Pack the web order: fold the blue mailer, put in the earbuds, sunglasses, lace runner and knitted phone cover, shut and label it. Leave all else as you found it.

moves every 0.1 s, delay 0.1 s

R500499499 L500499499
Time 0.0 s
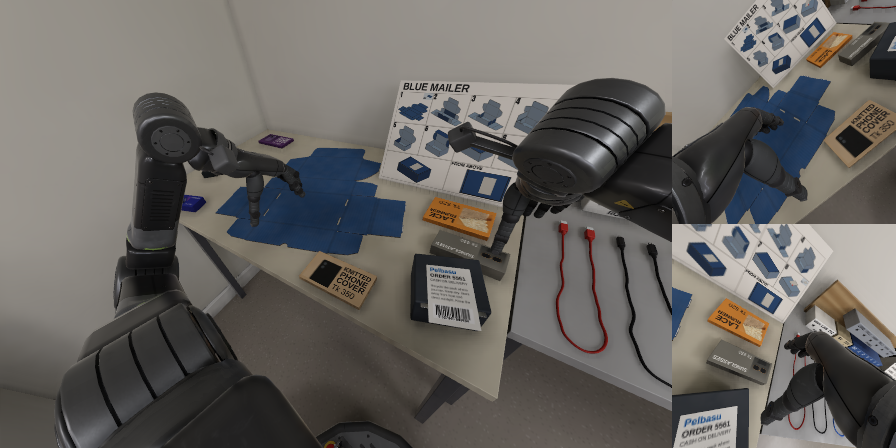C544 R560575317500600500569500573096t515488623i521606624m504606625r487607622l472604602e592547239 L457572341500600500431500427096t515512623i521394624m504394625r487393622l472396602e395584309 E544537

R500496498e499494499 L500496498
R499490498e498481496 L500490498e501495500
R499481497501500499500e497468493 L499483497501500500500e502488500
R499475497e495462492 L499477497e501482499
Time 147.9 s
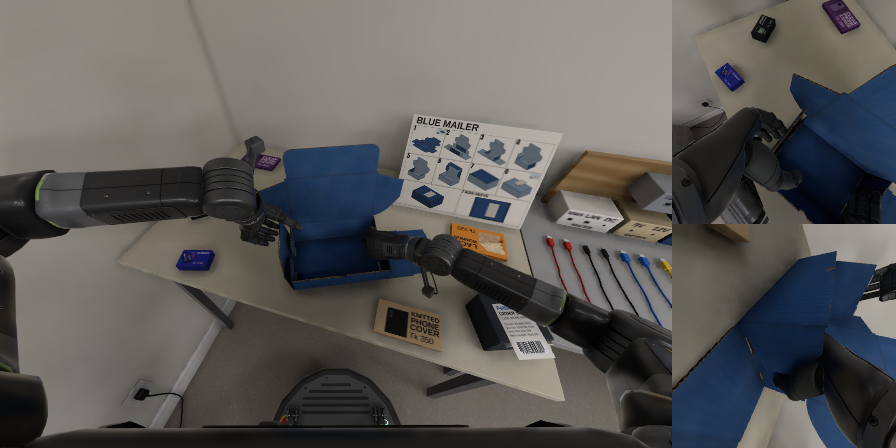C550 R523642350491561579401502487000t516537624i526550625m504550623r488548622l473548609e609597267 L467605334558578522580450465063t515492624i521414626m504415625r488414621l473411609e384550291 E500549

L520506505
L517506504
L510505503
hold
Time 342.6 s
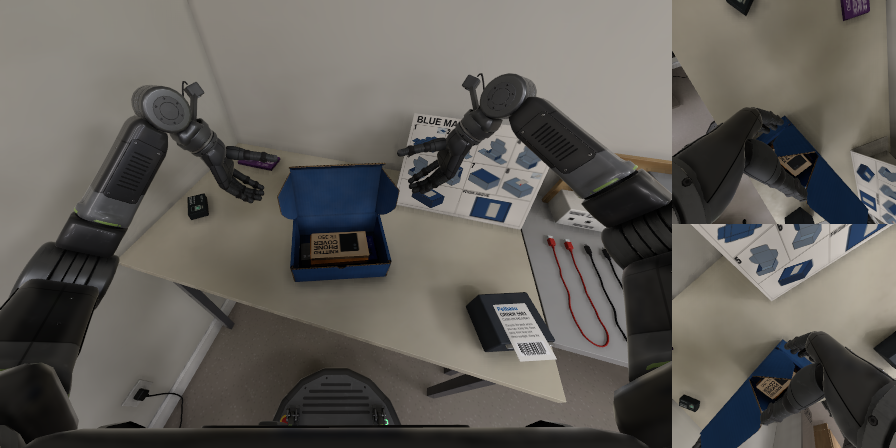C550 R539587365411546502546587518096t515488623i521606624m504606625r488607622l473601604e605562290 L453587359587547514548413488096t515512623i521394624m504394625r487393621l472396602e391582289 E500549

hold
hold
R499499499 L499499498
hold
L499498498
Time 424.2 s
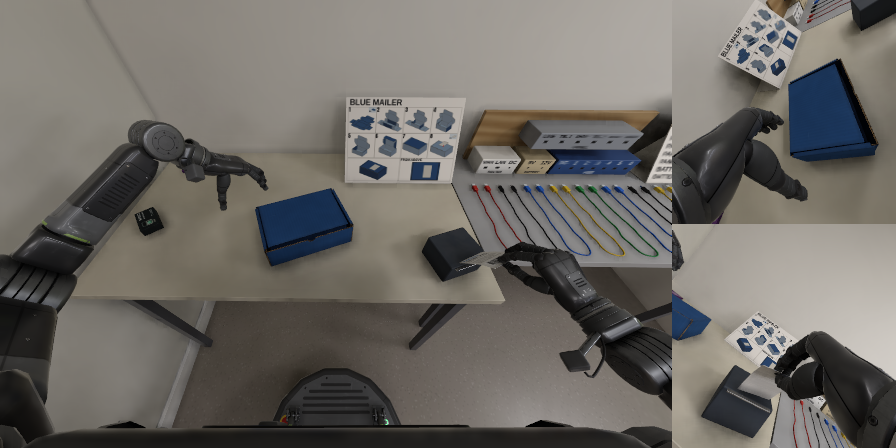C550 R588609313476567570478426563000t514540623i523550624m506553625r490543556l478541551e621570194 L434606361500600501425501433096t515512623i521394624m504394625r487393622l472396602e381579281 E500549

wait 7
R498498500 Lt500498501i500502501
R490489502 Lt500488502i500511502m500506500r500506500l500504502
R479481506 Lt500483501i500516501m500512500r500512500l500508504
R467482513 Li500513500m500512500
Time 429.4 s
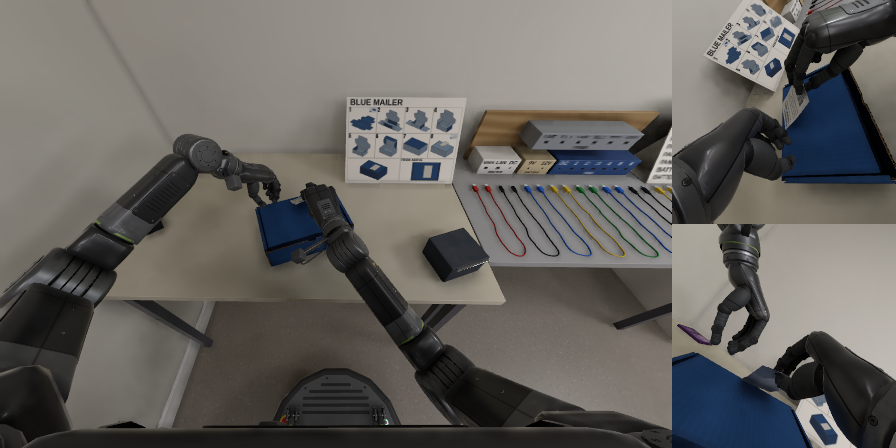C550 R476614364466557575476418552000t514540623i523550624m506553625r490543556l478541551e547627260 L447616366500600501425501433016t515468624i521437625m504437626r487437621l472435609e390584286 E500549

R506516486504500502500e495508474 L504499500
R506515488503500501500e496506478 L517502505
R505515489503500501500e494504480 L532504511
R505514491503501502500e490503479 L541506514
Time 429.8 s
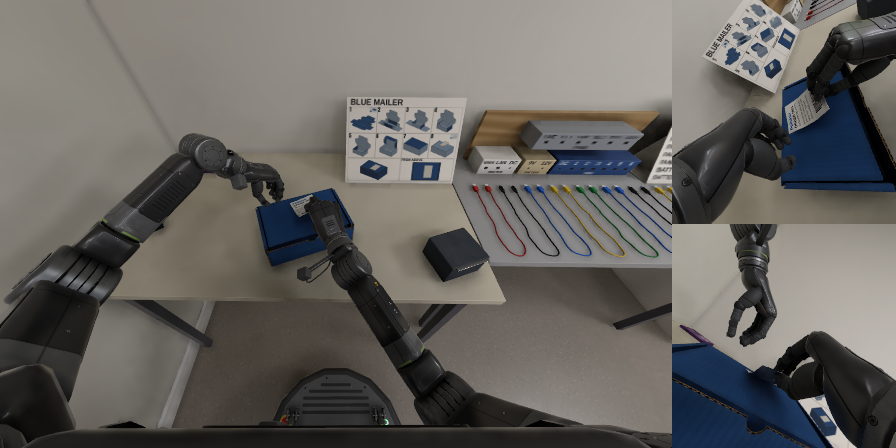C550 R478620359465553577478415548000t514540623i523550624m506553625r490543556l478541551e546630249 L451617368500600501425501433016t515468624i521437625m504437626r487438621l472435609e392584288 E500549

R504514492e487502480 L541506514500499500500
R503509494501500500500e490501486 L539509512
Re495500494 L534511509
Rt502507498 L523514504
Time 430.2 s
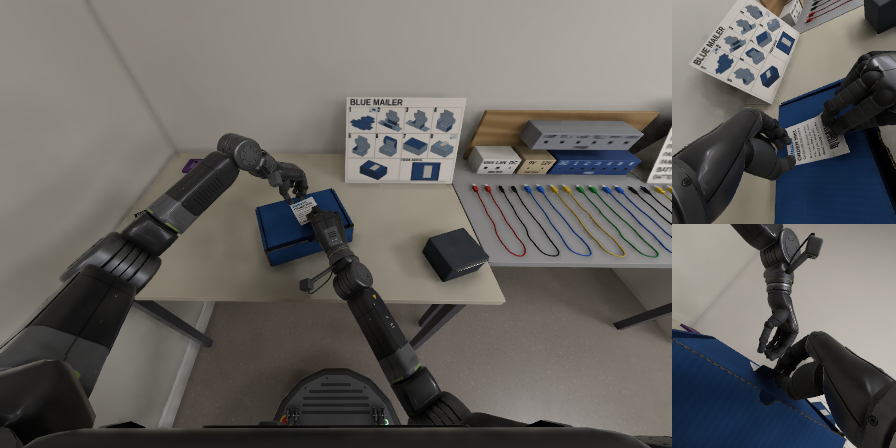C550 R479625356465550579479414546000t514540623i523550624m506553625r490543556l478541551e541631242 L467620373500600500426500433016t515468624i521437625m504437626r487438621l472435609e403586295 E500549

L513516501
L504515499
L502511498
L502505494
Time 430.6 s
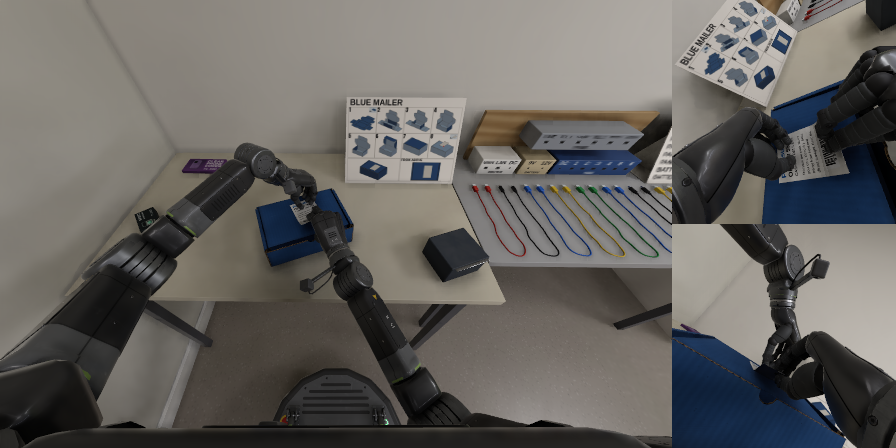C550 R479625356465551579479414546000t515540624i523551624m506553625r490543556l478541551e541631241 L471626374501600501426501433016t515468624i521437625m504438625r487437621l472435609e409588296 E500549

L503504490
L504504488i500501500
L504504488
L504504491t502502501
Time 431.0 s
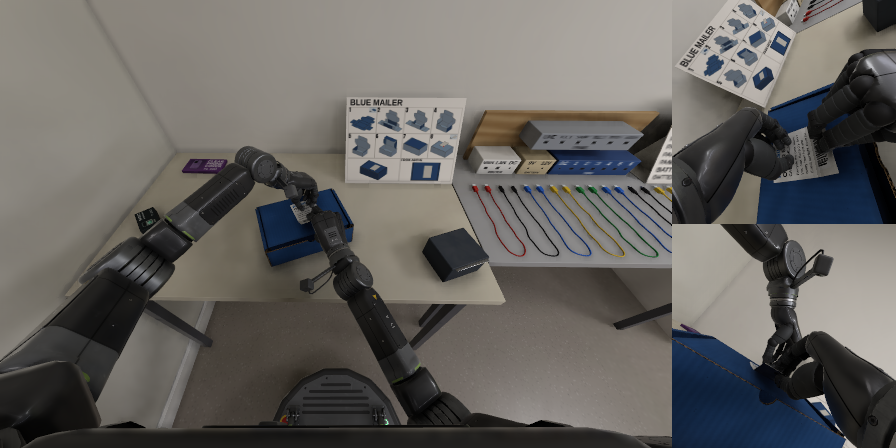C550 R479625357465550579479414546000t515540624i523551624m506552625r490543556l478541551e541631242 L472627372501600501426501433014t513467624i521438625m504438625r487438621l472435609e408589295 E500549

L502504494t503503501
hold
Lt504504501
Lt504504501i500499500
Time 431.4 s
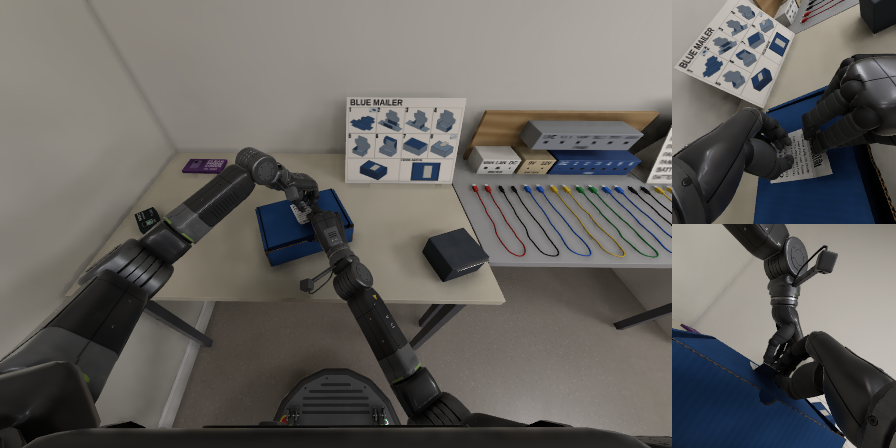C550 R479625357465550579479414546000t515540624i523551624m506552625r490543556l478541551e541631242 L473627371501600501426501433014t513467624i521438625m504438625r487438621l472435609e407590295 E500549

Lt505505501
hold
R500498499 Lt505505501
hold
Lt505505502
hold
Lt505505502
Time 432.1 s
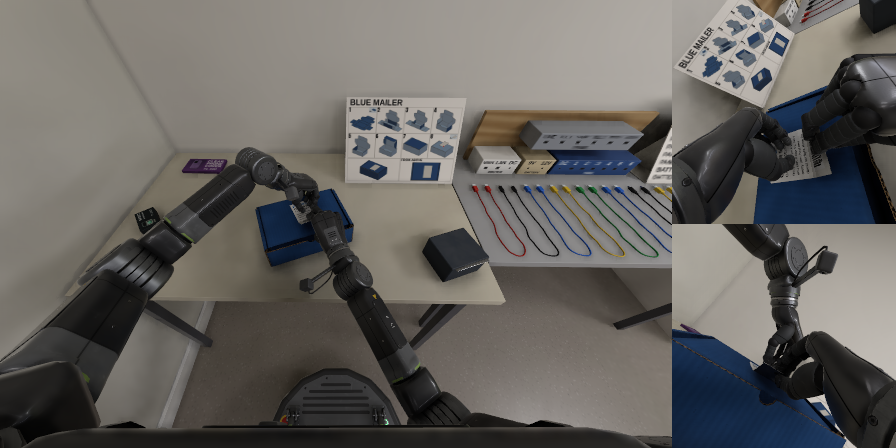C550 R479625357465551579479414546000t515540624i523551624m506552625r490543556l478541551e541631242 L473627371501600501426501433015t515468624i521438625m504438625r487438621l472435609e407590295 E500549

hold
Rt501504499i499498499m500499500 Lt504506501
Rt501500500i500499500m500499500
Rt500499500i500501500m500501500
Rt500498500i500502500m500502500
Rt500498500i500503500m500503500
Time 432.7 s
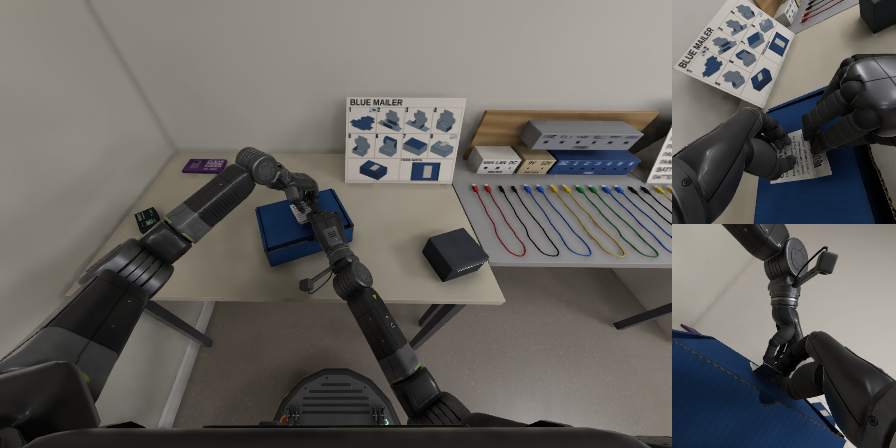C550 R478625356465550579479414546000t515538624i523551624m506552625r490543556l478541551e541631242 L473627371500600501426501433016t516469624i521438625m504438625r487438621l472435609e407590295 E500549

Rt500497500i500503500m500504500
Rt501491500i501510501m500510500r500498504l500500502
R501499499t501487500i501512501m500512500r500499504l500499503 Lt501504501
Rt501487500i500510501r500498507l501497504
